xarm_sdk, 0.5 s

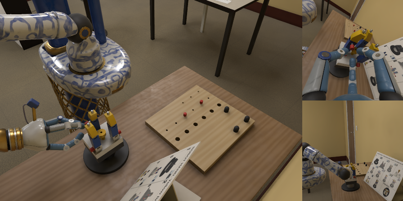R 405 -216 164, 21 92 -33, 98 -21 3, 25, tips 0 -21 146, 17 10 147, -18 10 146. Base. Camera 873 -322 704, -54 45 -71, 66 75 -2
arm.set_servo_cartesian([405.5, -215.7, 163.5, 174.4, -70.8, 83.0])
arm.set_gripper_position(147)
arm.move_thumb(0.0, -20.6, 146.2)
arm.move_index(17.4, 9.9, 146.8)
arm.move_middle(-17.7, 9.9, 146.2)
base.move(0.0, 0.0, 0.0)

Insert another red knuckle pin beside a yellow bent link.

arm.set_servo_cartesian([392.6, -218.1, 149.7, 174.3, -70.8, 83.1])
arm.set_gripper_position(148)
arm.move_thumb(0.0, -20.4, 146.1)
arm.move_index(17.5, 10.0, 146.7)
arm.move_middle(-17.7, 10.1, 146.1)
base.move(0.0, -0.1, 0.0)
